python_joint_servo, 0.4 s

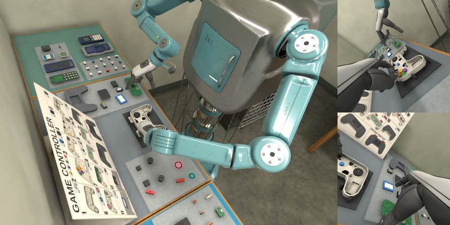R joints 41 42 -83 134 5 -102 100, 329 -161 68, 0 1 -100, 95 -31 0, 72, tips 15 -12 123, 15 105 124, 6 44 74. L joints 48 34 -67 85 91 -53 -59, 426 77 36, 0 -12 -99, 1 99 -12, 0, tips 33 -78 94, 29 -110 121, 6 -40 64. Torso joints 408. Base. Camera 687 462 756, -44 -49 -76, -84 52 15
right.servo_j([0.714, 0.737, -1.455, 2.331, 0.093, -1.782, 1.747])
right.gripper.move(0.072)
right.move_thumb(0.015, -0.012, 0.123)
right.move_index(0.015, 0.105, 0.124)
right.move_middle(0.006, 0.044, 0.074)
left.servo_j([0.840, 0.586, -1.173, 1.480, 1.585, -0.933, -1.029])
left.gripper.move(0.000)
left.move_thumb(0.033, -0.078, 0.094)
left.move_index(0.029, -0.110, 0.121)
left.move_middle(0.006, -0.040, 0.064)
torso.move(0.408)
base.move(0.000, 0.000, 0.000)

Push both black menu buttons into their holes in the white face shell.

right.move_index(0.015, 0.106, 0.124)
left.servo_j([0.834, 0.580, -1.175, 1.471, 1.581, -0.927, -1.035])
left.move_thumb(0.033, -0.079, 0.094)
left.move_middle(0.005, -0.040, 0.064)
